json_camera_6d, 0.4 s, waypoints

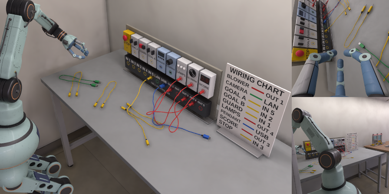R -361 -254 1794, 77 62 13, -55 55 63, 22, tips 0 -19 147, 16 9 146, -17 10 146. Base. Camera 1044, -1 -81 -59
{"arm": {"position": [-0.361, -0.254, 1.794], "rotation": [-0.317, 0.563, -0.763, -0.549, 0.548, 0.632], "gripper": 0.022, "thumb": [0.000, -0.019, 0.147], "index": [0.016, 0.009, 0.146], "middle": [-0.017, 0.010, 0.146]}, "base": [0.000, 0.000, 0.000]}

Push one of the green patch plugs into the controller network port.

{"arm": {"position": [-0.337, -0.153, 1.865], "rotation": [-0.331, 0.557, -0.762, -0.551, 0.542, 0.635], "gripper": 0.022, "thumb": [0.000, -0.019, 0.146], "index": [0.016, 0.009, 0.146], "middle": [-0.017, 0.010, 0.146]}, "base": [0.000, 0.000, 0.000]}
